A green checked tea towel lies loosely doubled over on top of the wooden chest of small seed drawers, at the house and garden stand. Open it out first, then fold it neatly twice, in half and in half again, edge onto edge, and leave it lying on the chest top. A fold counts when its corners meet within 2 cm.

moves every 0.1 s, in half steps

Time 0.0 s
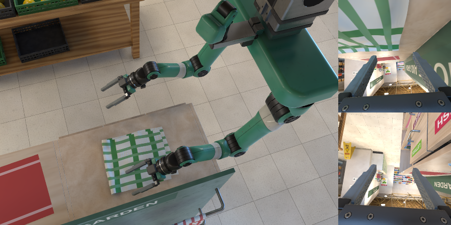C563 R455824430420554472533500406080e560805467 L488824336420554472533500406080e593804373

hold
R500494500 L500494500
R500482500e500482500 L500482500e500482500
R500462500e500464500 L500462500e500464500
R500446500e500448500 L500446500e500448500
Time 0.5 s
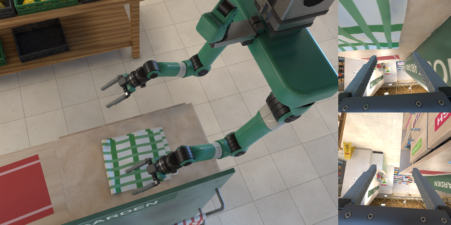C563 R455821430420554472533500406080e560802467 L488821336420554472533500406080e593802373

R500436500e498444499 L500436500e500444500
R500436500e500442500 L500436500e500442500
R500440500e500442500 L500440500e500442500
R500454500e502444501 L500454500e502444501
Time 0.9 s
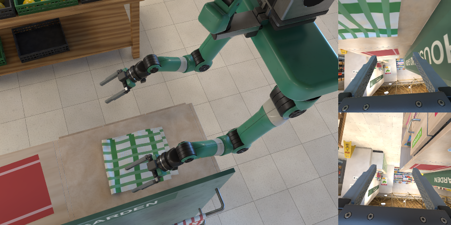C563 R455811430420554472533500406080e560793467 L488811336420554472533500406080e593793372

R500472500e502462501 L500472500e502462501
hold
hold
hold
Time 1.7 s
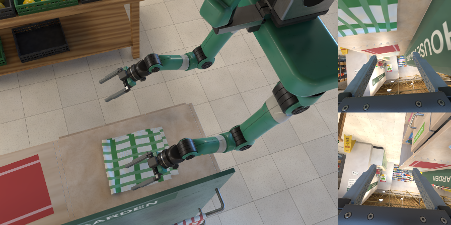C563 R455807430417549473535508407080e562788467 L488807337419550470530492405080e594788374

R505496484531486539500 L502496534453516512500
R510494480534482544500 L504494541447520513500
R514490478537480546500 L506490545443522515500
R518490476537480546500 L508486549442524513500
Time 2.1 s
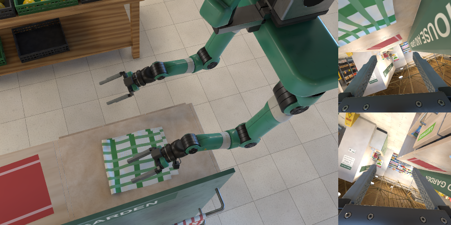C563 R457806426410533473538535415080e567790468 L489806344412534467521466409080e601790377

R521488476537478546500 L511486551443524515500
R522486474537478546500 L513484553443524515500
R525486477539478545500 L514484554443526515500
R527484475539478545500 L516484555442526513500
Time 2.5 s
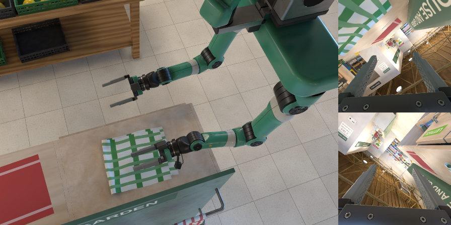C563 R460804422407515467535562430080e572791469 L491804352406516471513439422080e609792380

R528486476537478544500 L519484555443528512500
R528484476537476544500 L517486556445528513500
R531488476537476544500 L520488556445528513500
R533488477537476544497 L520488556445528513497
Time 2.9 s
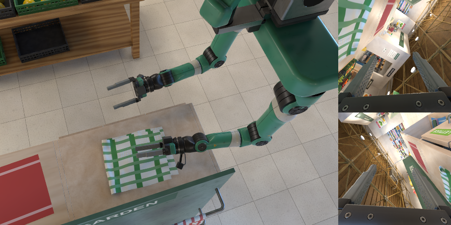C563 R465802418410501456525583451080e575791471 L494801362401502484508417445080e614792380

R533490477537476544500 L522490557445528513500
R533492477537474544500 L522492557446530511500
R534492476537474544500 L521494559444530510500
R535494477537472544500 L521496559444530510500
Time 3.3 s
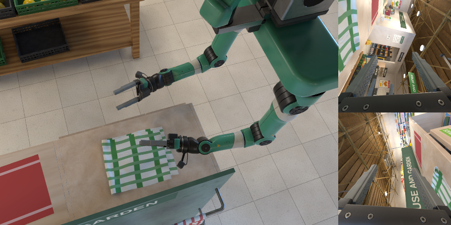C563 R471800415419490443507596473077e576792472 L497800371400493502507404473077e618792381

R535496477537472541500 L521498559446532511500
R534496478537472541500 L522498557446532511500
R533498477537472541500 L521498554446532511500
R531496479536470542500 L521500554446532511500
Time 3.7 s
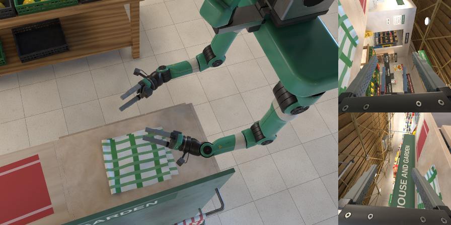C563 R477800411432486428486599494077e575791472 L501799381403490522511401503077e619792381

R531498479536470542500 L521500554449534511500
R532498482536470542500 L521500551449534511500
R533500483537470541500 L522500550449534511500
R532500484535468540500 L522502547446534511500
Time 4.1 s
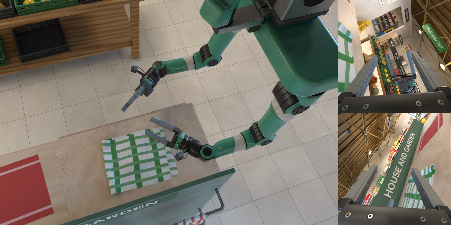C563 R482799408449488415462592509077e571791472 L505799389410494543520407529077e617792381

R531502486535468540500 L523504545447534510500
R531504486534468541500 L524504544447534510500
R531506489534466541500 L524506541449536511500
R533506490534466541497 L525508539449536511497
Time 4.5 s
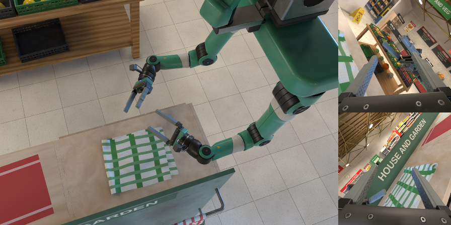C563 R487800405468496405439578517077e566790473 L509800397420505560534421551077e615792380

R530508493535466540500 L526510538449536511500
R532508494534466538500 L529510535447536510500
R531510496534466538500 L530512533448536508500
R530512498534464538500 L530514530450538509500
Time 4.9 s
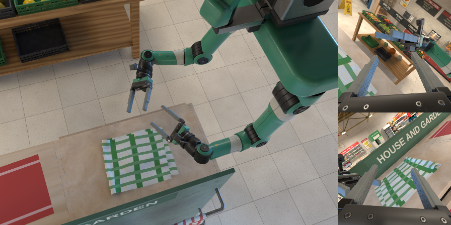C563 R493801404487510401420558517074e560788473 L513802403433521572550441563074e612792379

R530512500534464538500 L531514529450538509500
R529514502534462538500 L531516526450538509500
R528514504534462538500 L532516524450538509500
R526516505534462538500 L533516520451540508500
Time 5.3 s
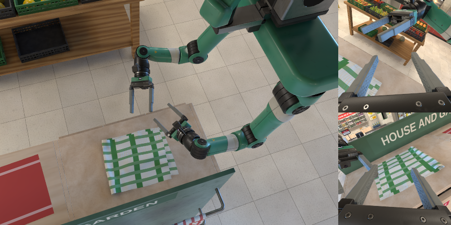C563 R497804405503528404407536507074e555786472 L519805407448539576567463565074e607791378

R525514507532462537500 L534514518451540508500
R524514508532460537500 L533512516451540508500
R520514510532460537500 L533512513451540508500
R517512513532460537500 L532510507451540508500
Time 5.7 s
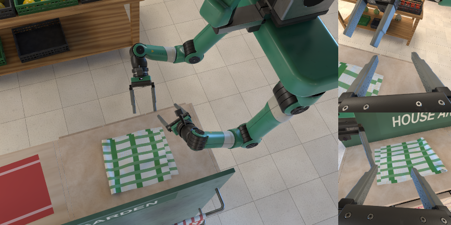C563 R501806406516548414402515490074e550784470 L524807410463558572582484555074e602791377

R516510515530462533500 L530508503454538507500
R513508515528464529497 L529504502460534507497
R510504513523472523497 L522502501469526504497
R505502509516480515497 L514500501478518503500
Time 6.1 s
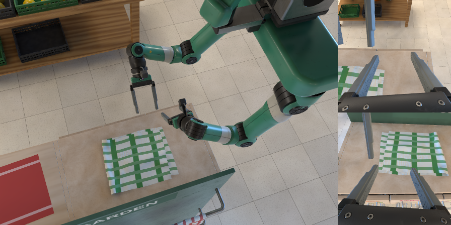C563 R503807409522563426404502473071e546782468 L529808410473573563591498541071e598790378

R501500506508490509500
R500500503 L503500500494506501500
R500500500502498501500
hold
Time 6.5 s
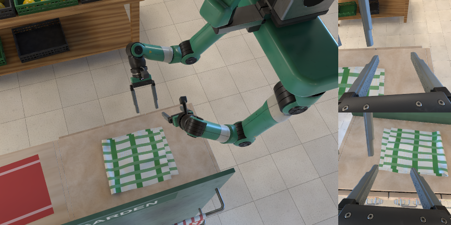C563 R503807409523566428405500470071e545781467 L529808410475575561593500538071e596789378

R500500500
hold
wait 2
B500499502
B500497506
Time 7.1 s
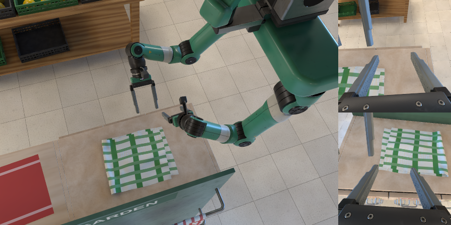C563 R503807409523566429405500469071e545781467 L529808410475575561593500538071e596789378

B501493513
B502489521
B502486528
B502483535
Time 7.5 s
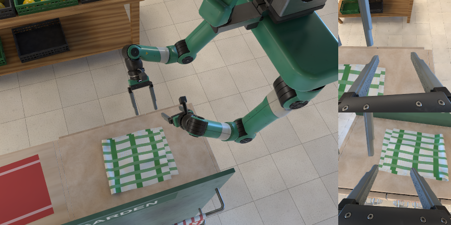C563 R503807407528566430407500463071e541781467 L528808409471575560590500544071e597789382

B503479542
B504476548
B504473553
B505470559
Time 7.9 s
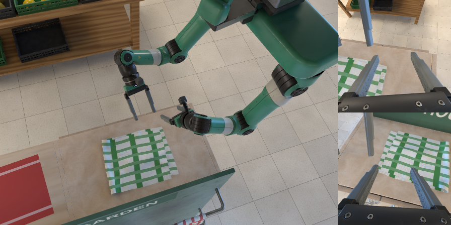C563 R502807402538566435414500450071e531781467 L527808408462575555582500557071e599789390

B505468565
B506466569
B506463573
B507461577
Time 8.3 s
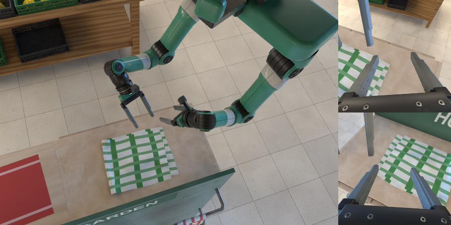C563 R501807395551566444426500433071e517781465 L524808407452575546569500573071e599789403

B508460580
B508459582
B508458584
B508458585
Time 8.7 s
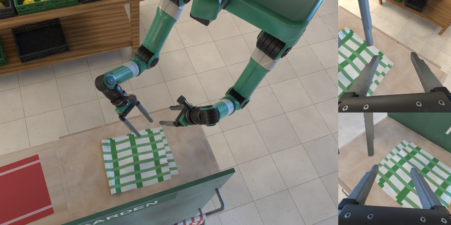C563 R502807387563566458445500417071e501781459 L522808404442575533549500587071e595789419

B508457586
B508457586
B508457586
B508458584
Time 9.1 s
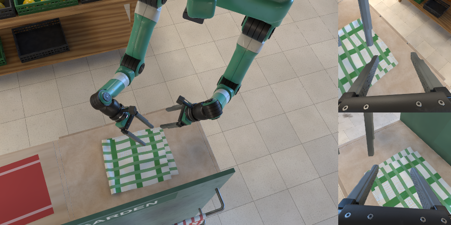C563 R506807379571566476467500405071e486781448 L521808400436575517525500597071e588789433

B508459582
B507460580
B507462577
B507464574
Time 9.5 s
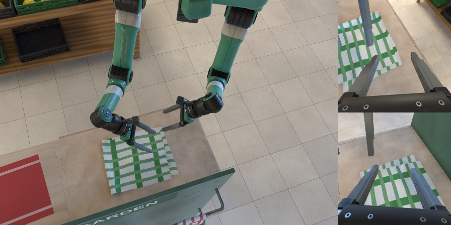C563 R511807373575566493490500400071e475781436 L520808397434575501502500600071e578789445

B506466569
B505468565
B505470559
B504473554
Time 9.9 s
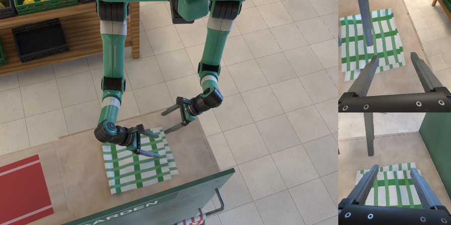C563 R516807369575566507509500400071e469781423 L521808394434575489483500599071e568789452

B504476548
B503479542
B502482535
B502486528
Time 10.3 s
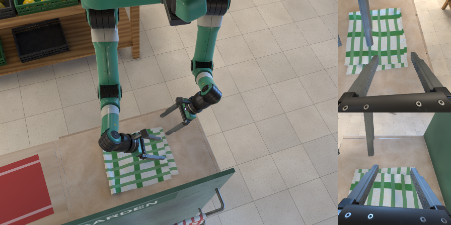C563 R519807367573566516521500402071e466781415 L521808393436575481472500596071e560789456

B502489521
B501493514
B500497507
hold
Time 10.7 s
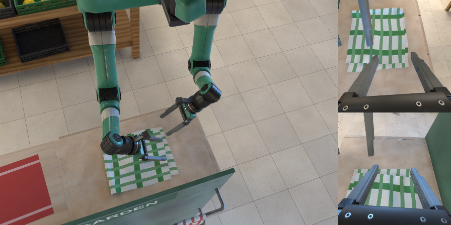C563 R520807367573566518524500403071e465781412 L521808392437575479468500595071e557789457

hold
hold
R498506506499500502496 L499506502500500500496
R496514512500498503482 L499514504500500500482
R491532525498498506500 L497532508501500498500
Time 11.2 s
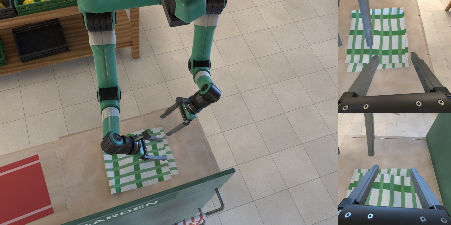C563 R520808367572567518524500403062e465781412 L521809393437575479469500595070e557789458

R486546537498496509471 L496546512501500496464
R483562552496496512500 L493562515501498496500
R480574563496496515487 L494574518501498496485
R476582567495496516500 L493580520501498496500
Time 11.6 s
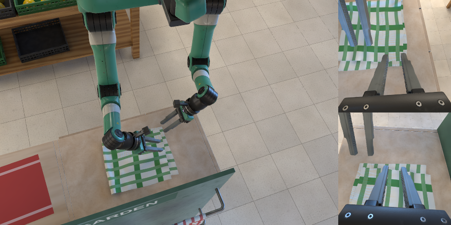C563 R517817375568571518526500404026e465785420 L520818395439576479468500595026e557791463

R476582567495494516500 L493580520501498496500
R479570560496494515500 L494570518501498496500
R483558548499496512500 L496558515
R488542529 L498542509500500497500
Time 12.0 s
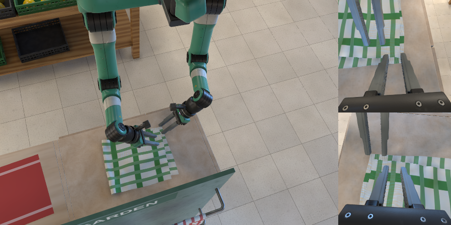C563 R514830385561577519529500404026e464789431 L519830398440578479467500594026e556792469

R493530515499498504500 L499530504
R498522506 L500520500
R500516500 L500516500
R500512500
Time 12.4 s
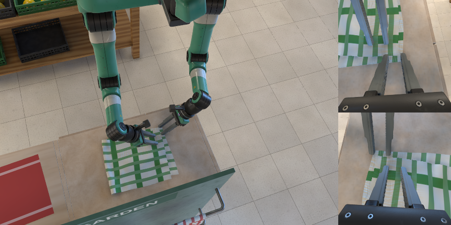C563 R513833387560578519530500405026e463790433 L519833398441578479468501595026e556792470

hold
hold
R494508498
R488504496498502506500
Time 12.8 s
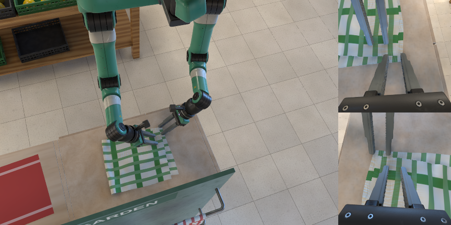C563 R513833387560577519530500405026e463790433 L519833398440577479468501595026e556792471

R478502493497500508500
R472502491497498508500
R467502490497496508500
R467500490498496509500
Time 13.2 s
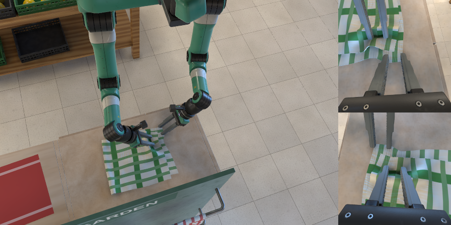C563 R509833385557580519531500405026e463790432 L519833398440577479468501595026e556792471

R475482493
R489462491499500504500
R521452473
R553454450
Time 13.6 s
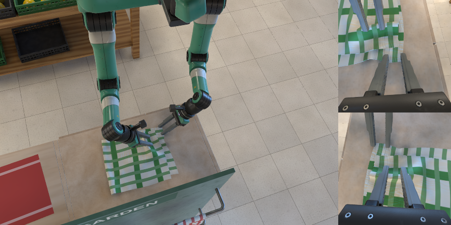C563 R508828383555581518532500405026e463789429 L519833398440577479468501595026e556792470

R578466428
R588478419500502500500
R591490411499502502500
R589498407
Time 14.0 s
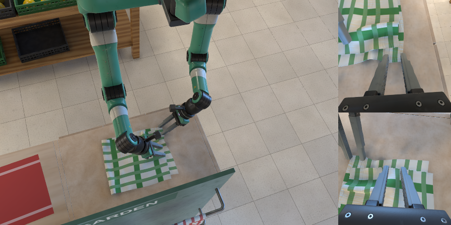C563 R523825369555582518531500405026e470782416 L519833398440577479468501595026e556792471

R589506404
R582512407
R562528429
R538542454497504500500
